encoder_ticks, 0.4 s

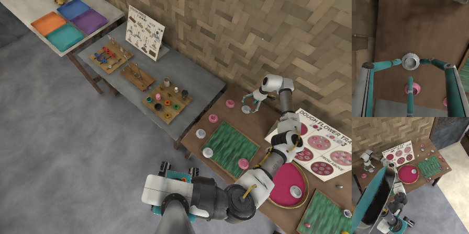R joints 73 44 -69 46 -105 87 47, 671 -414 58, 0 0 -100, -69 73 0, 61, tips 0 -37 199, 32 18 199, -32 19 199. Torso joints 375. Base. Camera 57 2 1076, 38 8 -92, 20 -98 -1
2882,2547,1262,2573,852,3035,2582,61,0,-37,199,32,18,199,-32,19,199,375,0,0,2048

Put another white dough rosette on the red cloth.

2867,2548,1261,2574,852,3020,2582,57,0,-35,199,29,17,199,-30,17,199,375,0,0,2048
